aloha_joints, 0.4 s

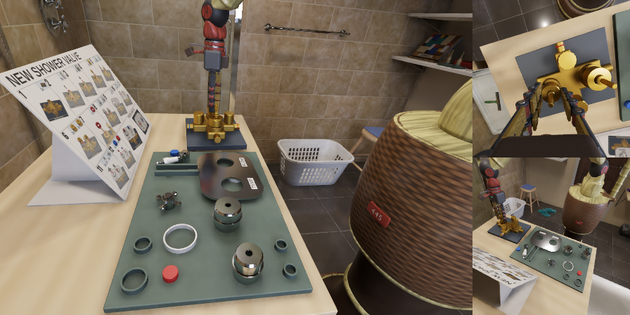R joints 46 38 27 67 0 48 150, 511 -504 98, 0 0 -100, 28 96 0, 36. Torso joints 258. Camera 631 310 372, -23 -83 -51, -97 22 8
[0.811, 0.656, 0.470, 1.175, 0.002, 0.837, 2.617, 0.28, 0.258]

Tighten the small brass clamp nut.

[0.811, 0.658, 0.469, 1.174, 0.002, 0.840, 2.618, 0.42, 0.258]
